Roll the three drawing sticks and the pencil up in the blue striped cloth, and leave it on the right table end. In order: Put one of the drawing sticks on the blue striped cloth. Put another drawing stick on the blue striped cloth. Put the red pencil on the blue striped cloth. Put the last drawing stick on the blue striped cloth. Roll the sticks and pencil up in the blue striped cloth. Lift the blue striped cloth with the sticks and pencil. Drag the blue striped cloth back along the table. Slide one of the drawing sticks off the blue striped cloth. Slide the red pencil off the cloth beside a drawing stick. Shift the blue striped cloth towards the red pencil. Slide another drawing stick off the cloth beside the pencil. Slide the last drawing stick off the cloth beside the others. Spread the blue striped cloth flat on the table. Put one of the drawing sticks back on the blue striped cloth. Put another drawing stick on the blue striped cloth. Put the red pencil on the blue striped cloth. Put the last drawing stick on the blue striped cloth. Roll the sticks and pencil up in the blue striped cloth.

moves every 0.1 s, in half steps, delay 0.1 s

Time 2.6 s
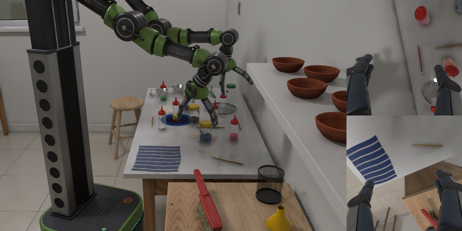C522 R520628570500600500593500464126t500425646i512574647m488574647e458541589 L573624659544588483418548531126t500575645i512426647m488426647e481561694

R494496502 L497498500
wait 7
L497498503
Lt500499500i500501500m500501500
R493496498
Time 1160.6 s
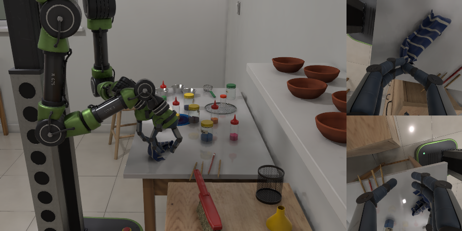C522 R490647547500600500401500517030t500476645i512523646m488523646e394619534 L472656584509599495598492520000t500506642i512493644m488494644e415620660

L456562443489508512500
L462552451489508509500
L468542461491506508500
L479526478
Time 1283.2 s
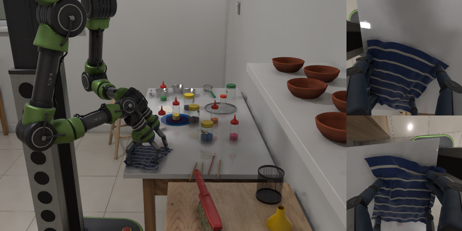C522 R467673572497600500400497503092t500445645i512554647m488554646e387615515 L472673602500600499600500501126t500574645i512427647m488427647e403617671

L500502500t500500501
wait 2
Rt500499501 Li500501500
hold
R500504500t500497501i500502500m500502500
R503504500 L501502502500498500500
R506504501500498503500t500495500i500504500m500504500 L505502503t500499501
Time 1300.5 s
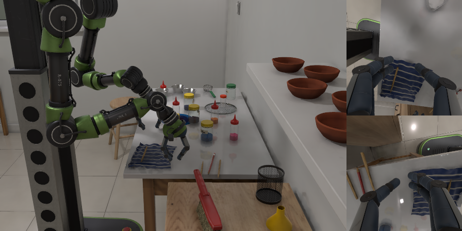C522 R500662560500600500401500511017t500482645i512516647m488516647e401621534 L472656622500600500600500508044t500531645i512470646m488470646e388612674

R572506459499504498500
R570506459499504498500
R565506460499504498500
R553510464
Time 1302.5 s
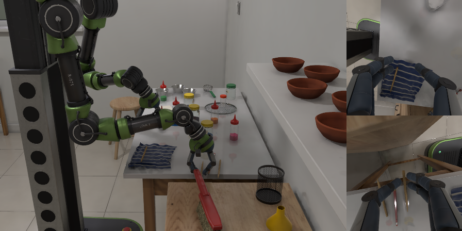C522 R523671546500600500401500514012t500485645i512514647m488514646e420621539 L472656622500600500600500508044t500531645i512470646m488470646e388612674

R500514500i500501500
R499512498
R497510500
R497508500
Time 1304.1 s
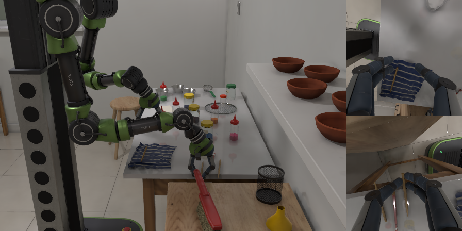C522 R523674546500600500401500514003t500489646i512509647m488509647e420621539 L472656622500600500600500508044t500531645i512470646m488470646e388612674

hold
R499496498i500495498
R497492500
R498486501
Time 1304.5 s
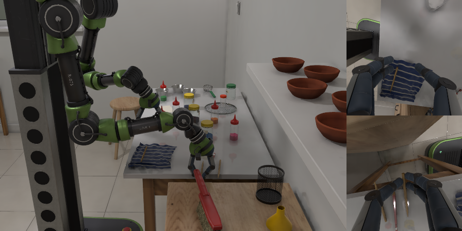C522 R523674546500600500401500514003t500489645i512509647m488509647e420621539 L472656622500600500600500508044t500531645i512470646m488470646e388612674

R498478501
R497472503
R493464504
R485462510502498499500
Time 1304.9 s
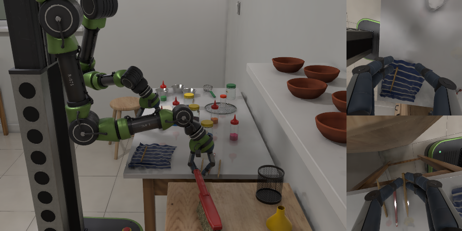C522 R523670546500600500401500514003t500489645i512509647m488509647e420621539 L472656622500600500600500508044t500531645i512470646m488470646e388612674

R470468517
R456476525
R443484531500498500500
R437486536
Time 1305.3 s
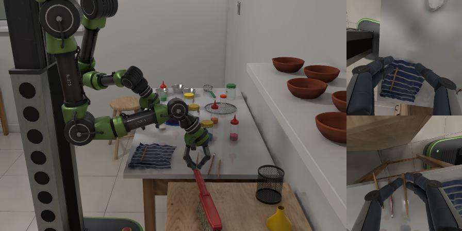C522 R518665549500600500401500513003t500489645i512509647m488509647e417621538 L472656622500600500600500508044t500531645i512470646m488470646e388612674

R431492539
R429494543500498500500
R429494543
R428494541
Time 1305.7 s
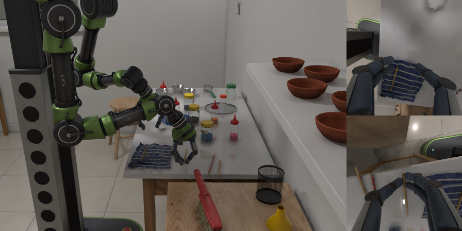C522 R506664557501600500401501512003t500489645i512509647m488509647e407621536 L472656622500600500600500508044t500531645i512470646m488470646e388612674

R426496540500498500500
R426500540498498501500
R425504538498498501500
R427506537498498501500
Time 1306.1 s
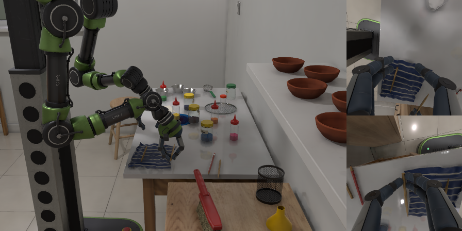C522 R493663564501600499401501511003t500489645i512509647m488509647e398620532 L472656622500600500600500508044t500531645i512470646m488470646e388612674

R428506535498498501500
R430506534
R430506534498498501500
R434506533497498500500
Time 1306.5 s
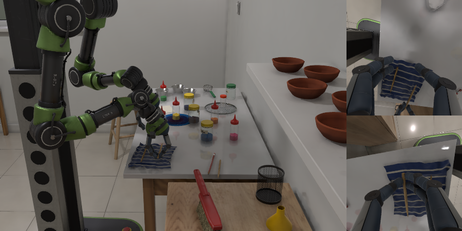C522 R481664570501600498401501510003t500489645i512509647m488509647e393618525 L472656622500600500600500508044t500531645i512470646m488470646e388612674

R442508530496500501500
R451512525496500501500
R460514517496500501500
R469516513
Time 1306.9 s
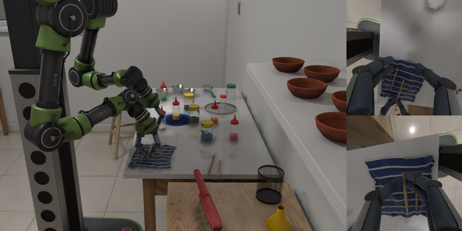C522 R471666575501600495400501510003t500489645i512509647m488509647e393617518 L472655622500600500600500508044t500531645i512470646m488470646e388612674

R478514508496500501500
R484512505
hold
hold
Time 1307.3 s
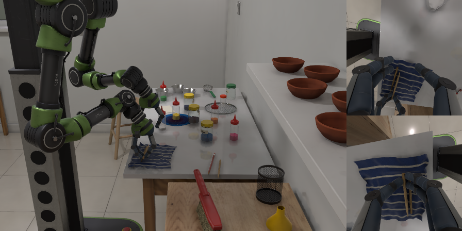C522 R467668576501600493400501510003t500489645i512509647m488509647e394617516 L472656622500600500600500508044t500531645i512470646m488470646e388612674

hold
R498500501
R498504501
R498508501
R497510500
R497512500
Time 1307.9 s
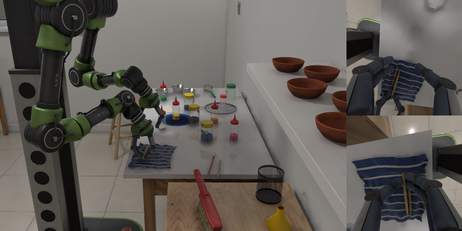C522 R467669576501600493400501510003t500489645i512509647m488509647e394617516 L472656622500600500600500508044t500531645i512470646m488470646e388612674

R496512498500500503500
R497510500
hold
hold
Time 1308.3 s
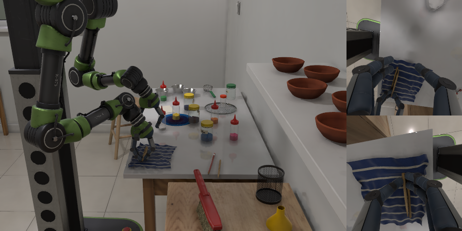C522 R466671576499600493400500510003t500489645i512509647m488509647e394617516 L472655622500600500600500508044t500531645i512470646m488470646e388612674

hold
hold
Rt500503499i500497499m500497499
Rt500501500i500499500m500499500
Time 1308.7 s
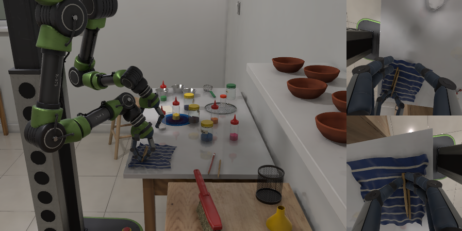C522 R466671576499600493400500510003t500489645i512509647m488509647e394617516 L472656622500600500600500508044t500531645i512470646m488470646e388612674

Rt500498500i500502500m500502500
Rt500497500i500503500m500503500
Rt500497500i500504500m500504500
Rt500498500i500503500
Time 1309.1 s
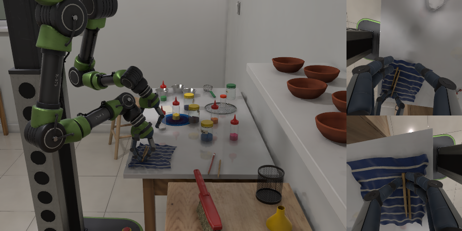C522 R466671576499600493400500510007t500487646i512511647m488510647e394617516 L472656622500600500600500508044t500531645i512470646m488470646e388612674

Rm500503500
hold
Rm500502500
hold
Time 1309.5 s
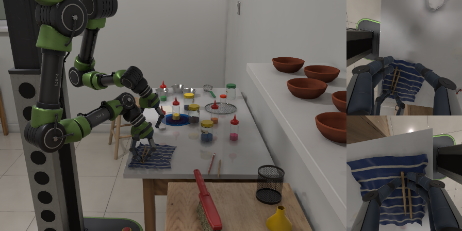C522 R466671576499600493400500510012t500485646i512514647m488513647e394617516 L472656622500600500600500508044t500531645i512470646m488470646e388612674

hold
hold
Rm500499500
hold
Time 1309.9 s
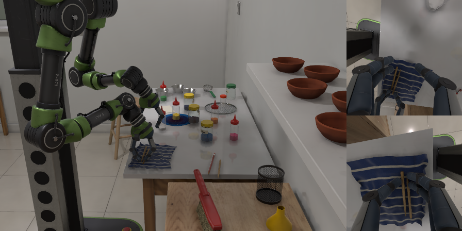C522 R466671576499600493400500510012t500485646i512514647m488515647e394617516 L472656622500600500600500508044t500531645i512470646m488470646e388612674

hold
hold
hold
hold
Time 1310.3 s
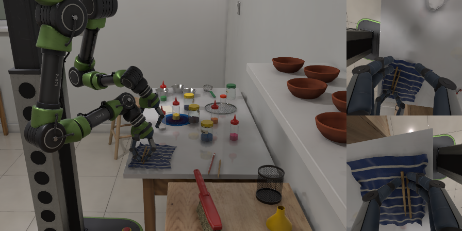C522 R466671576499600493400500510012t500485646i512514647m488514647e394617516 L472656622500600500600500508044t500531645i512470646m488470646e388612674

hold
R499494498502500499500t500497500i500502500m500503500
R500488497
R500478497t500498500i500502500m500502500
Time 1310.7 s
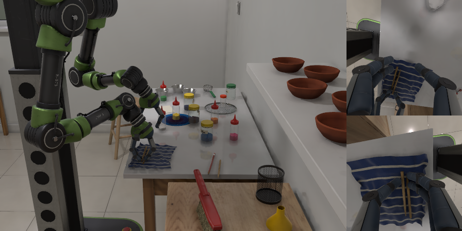C522 R466671576499600493400500510013t500485646i512514647m488514647e394617516 L472656622500600500600500508044t500531645i512470646m488470646e388612674

R503472497504500499500
R512466495
R522466492504500499500
R540472488504502499500
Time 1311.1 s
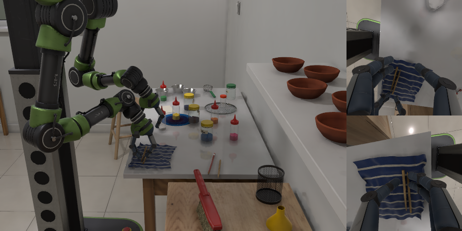C522 R467667576500600495400501510017t500483646i512516647m488516647e393617516 L472656622500600500600500508044t500531645i512470646m488470646e388612674

R557482484
R571490483503504500500
R580492484503504500500
R584492483
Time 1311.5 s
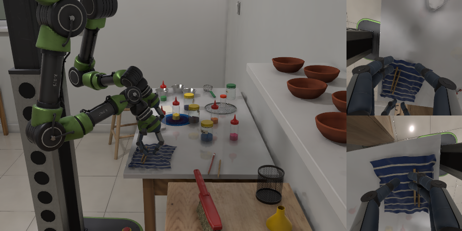C522 R476663574500600497401500511017t500483646i512516647m488516647e393618522 L472655622500600500600500508044t500531645i512470646m488470646e388612674

R584492483503504497500
R583492484502504499500
R580492484502504499500
R583494484502504499500
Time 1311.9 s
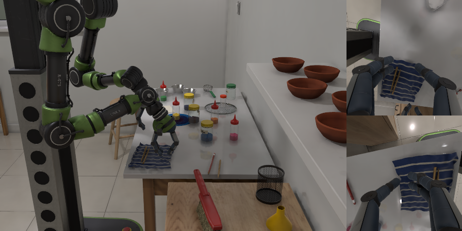C522 R490662571500600499401500513017t500483646i512516647m488516647e400620530 L472656622500600500600500508044t500531645i512470646m488470646e388612674

R583498484502506499500
R585502484502506499500
R587504486499506498500
R587506486499506498500
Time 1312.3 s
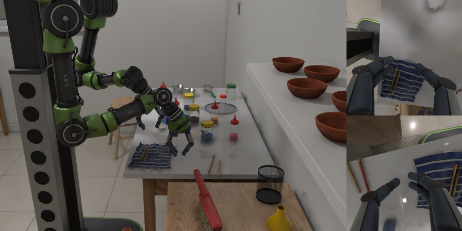C522 R505662568500600500401500516017t500483646i512516647m488516647e410621537 L472656622500600500600500508044t500531645i512470646m488470646e388612674

R584508486499508498500
R580508484
R573508485502506499500
R563510485502506499500
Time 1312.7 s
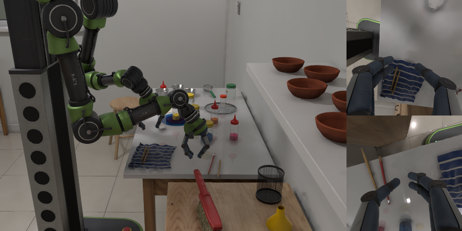C522 R520663566500600500402500520017t500483646i512516647m488516647e423621541 L472656622500600500600500508044t500531645i512470646m488470646e388612674

R554512487
R541516490499504498500
R531518493
R520518496
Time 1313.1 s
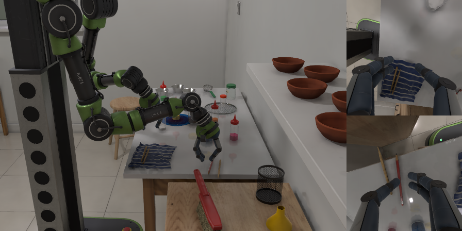C522 R531665564500600500403500523017t500483646i512516647m488516647e432619543 L472656622500600500600500508044t500531645i512470646m488470646e388612674

R513514497
R506508498
hold
hold
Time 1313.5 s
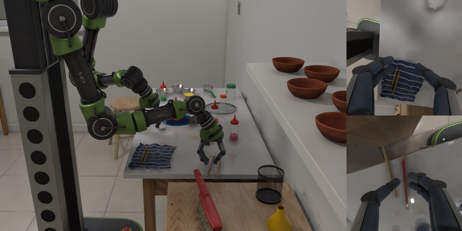C522 R534668563500600500403500524017t500483646i512516647m488516647e434619544 L472656622500600500600500508044t500531645i512470646m488470646e388612674

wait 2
R498498501t500502500i500498500m500499500
R499500506t500501500i500499500
R500502510
R502502512
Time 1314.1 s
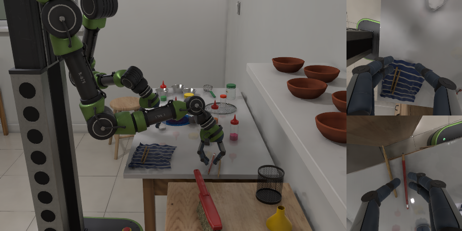C522 R534668563500600500403500524015t500484646i512515647m488516647e434619544 L472656622500600500600500508044t500531645i512470646m488470646e388612674

R502502512
R502502512
R500504513
R500504513
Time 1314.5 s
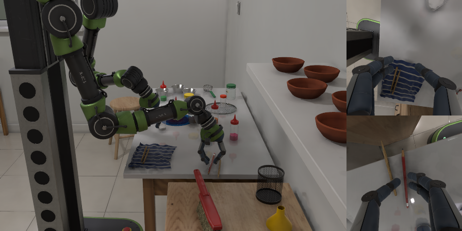C522 R535669565500600500403500524015t500484646i512515647m488515647e435618545 L472656622500600500600500508044t500531645i512470646m488470646e388612674

R500504513
R500504510
R499504506
R498506501
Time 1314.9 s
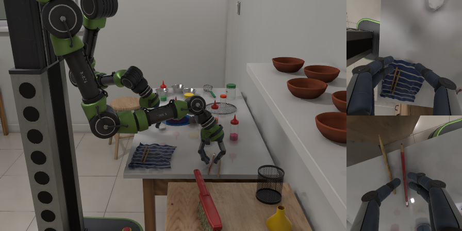C522 R535670568500600500403500524015t500484646i512515647m488515647e436618545 L472656622500600500600500508044t500531645i512470646m488470646e388612674

R497508500
R497508500
R497508500
R500506500
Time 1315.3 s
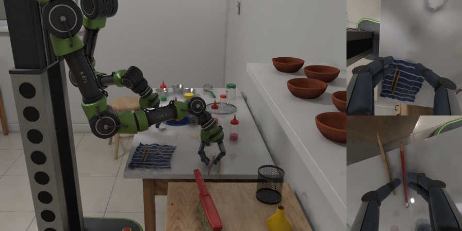C522 R535671568500600500403500524015t500484646i512515647m488515647e436618545 L472656622500600500600500508044t500531645i512470646m488470646e388612674

R500506500
R500506500
R499506498
R497506497
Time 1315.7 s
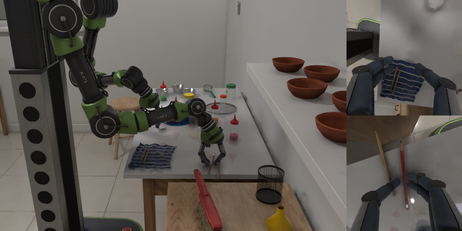C522 R535673568500600500403500524015t500484646i512515647m488515647e436618545 L472656622500600500600500508044t500531645i512470646m488470646e388612674

R497508497
R499498498
hold
hold
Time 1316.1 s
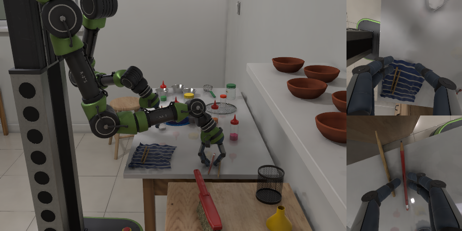C522 R535673568501600500403501524014t500484646i512515647m488515647e436618545 L472656622500600500600500508044t500531645i512470646m488470646e388612674

hold
hold
hold
R497500500t500505500i500494500m500495500
hold
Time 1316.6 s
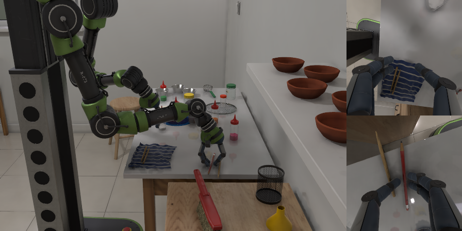C522 R535673568500600500403500524014t500484646i512515647m488515647e436618545 L472656622500600500600500508044t500531645i512470646m488470646e388612674

Rt500506500i500494500m500495500
Rt500505500i500494500m500495500
Rt500505500i500494500m500495500
R497502497t500501500i500499500m500495500
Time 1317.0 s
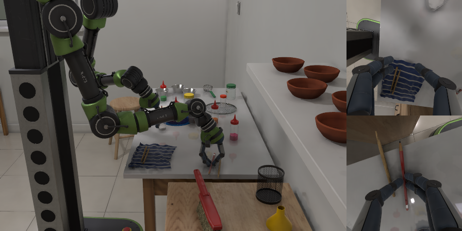C522 R535673568500600500403500524002t500490646i512509647m488509647e436618545 L472656622500600500600500508044t500531645i512470646m488470646e388612674

Rt500503498i500497498m500498499
hold
R497502500t500504498
hold
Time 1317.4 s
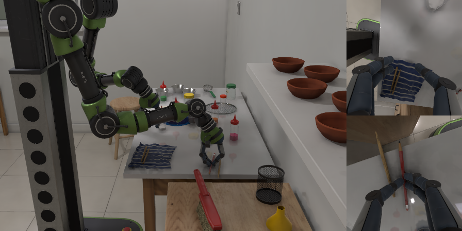C522 R535673568500600500403500524000t500490645i512508647m488508647e436618545 L472656622500600500600500508044t500531645i512470646m488470646e388612674

Rt500503499
hold
hold
R497502497
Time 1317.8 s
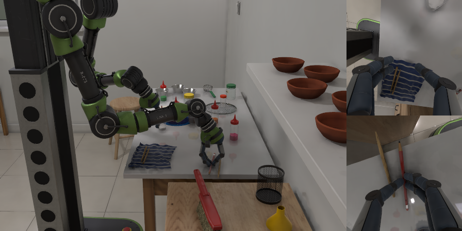C522 R535673568500600500403500524000t500491645i512508647m488508647e436618545 L472656622500600500600500508044t500531645i512470646m488470646e388612674

R498502494
R495502488
R493502482
R492502478
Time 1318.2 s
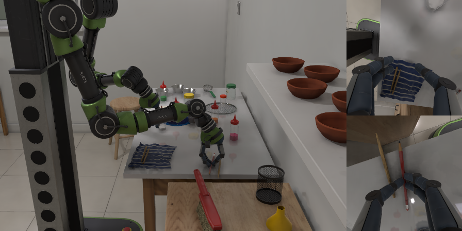C522 R535673567500600500403500524000t500491645i512508647m488508647e436618545 L472656622500600500600500508044t500531645i512470646m488470646e388612674

R490502472
R489502468
R489502465
R491502466
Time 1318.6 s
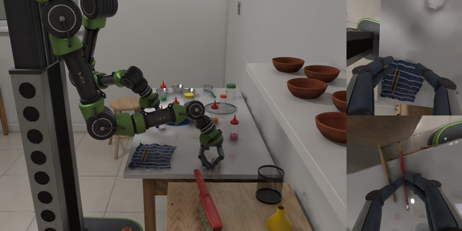C522 R534673562500600500403500524000t500491645i512508647m488508647e434619544 L472656622500600500600500508044t500531645i512470646m488470646e388612674

R490502469
R491502474
R494502479
R494502487
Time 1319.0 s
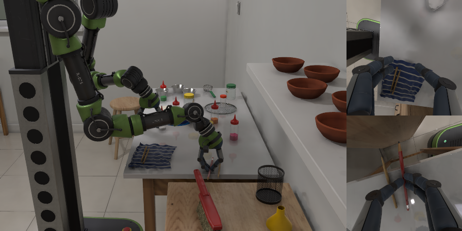C522 R533673558500600500403500524000t500491645i512508647m488508647e431619542 L472656622500600500600500508044t500531645i512470646m488470646e388612674

R495502491
hold
hold
hold
R499498498t500502500i500499500
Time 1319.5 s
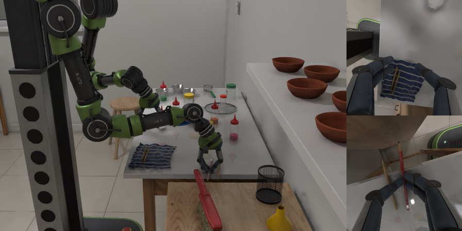C522 R532673556500600500403500524000t500491645i512508646m488508647e431619542 L472656622500600500600500508044t500531645i512470646m488470646e388612674

Rt500501500i500499500m500499500
Rt500499500i500501500m500501500
R499500498t500497500i500503500m500503500
Rt500496500i500504500m500504500
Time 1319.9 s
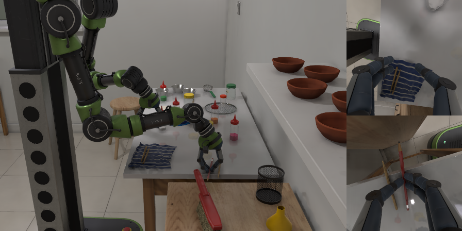C522 R532673556500600500403500524002t500490646i512509647m488509647e431619542 L472656622500600500600500508044t500531645i512470646m488470646e388612674

Rt500494500i500506500m500506500
Rt500494500
Rt500494500m500503500
hold
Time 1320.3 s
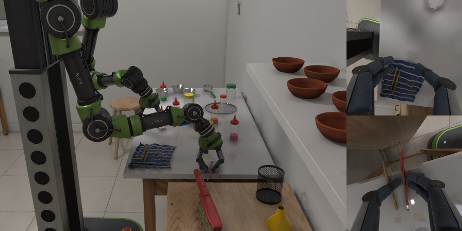C522 R532673556500600500403500524013t500484645i512514647m488514647e431619542 L472656622500600500600500508044t500531645i512470646m488470646e388612674

R498498494
R497498490
R494498487t500499500
R494500487t500503499i500498499m500497499
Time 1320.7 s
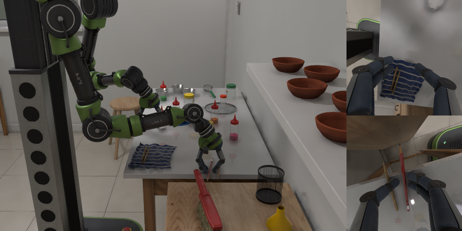C522 R532673555500600500403500524017t500481645i512515647m488515647e431620542 L472656622500600500600500508044t500531645i512470646m488470646e388612674

R494500487t500503500i500501500m500501500
R496500485t500503499i500498499m500498499
R496498485t500505499i500496499m500496499
R496498485t500500501i500501500m500501500
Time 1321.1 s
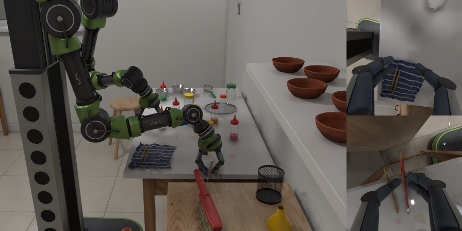C522 R531673553500600500403500524013t500484645i512514646m488514646e430620541 L472656622500600500600500508044t500531645i512470646m488470646e388612674

R496498485t500499501i500502501
R496498485m500503501
R496498485
R496498485
